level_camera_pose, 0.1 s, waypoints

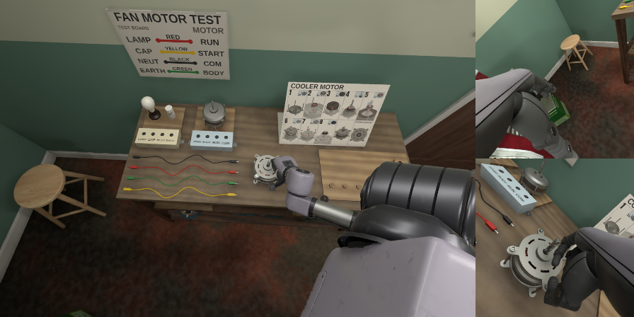R 162 837 321, 1 100 0, -18 0 98, 8, tips 16 30 109, 22 62 110, 5 43 74, -11 40 66, -27 38 60. L -314 755 -351, 0 100 0, 91 0 -42, 96, tips 15 12 123, 26 -105 124, 5 -106 125, -16 -106 122, -40 -102 103. Base. Head -57 65. Camera 953, 0 91 42, 100 0 0
R541709330501600500482500598008t500500500i500500500m500500500r500500500l500500500 L422689162500600500591500458096t500500500i500500500m500500500r500500500l500500500 B500500500 E500500

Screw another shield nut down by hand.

R537708330500600500443500582008l500500499 L422689162500600500590500457096
